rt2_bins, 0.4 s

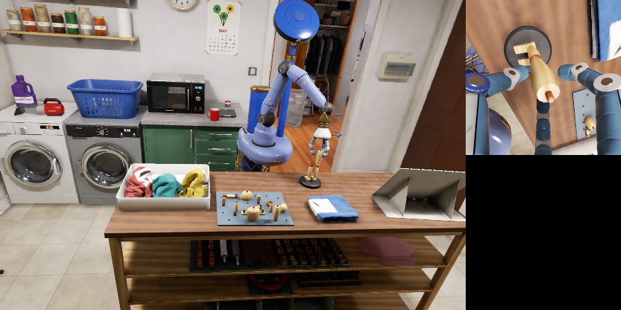R 389 236 201, 20 -3 -98, 67 -73 16, 41, tips 0 -29 146, 25 14 146, -24 14 146. Base. Camera 1718 -512 860, -88 17 -44, 15 99 7

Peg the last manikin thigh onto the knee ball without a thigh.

0 132 122 170 125 129 132 175 128 126 128 130 129 128 126 129 128 128 128 128
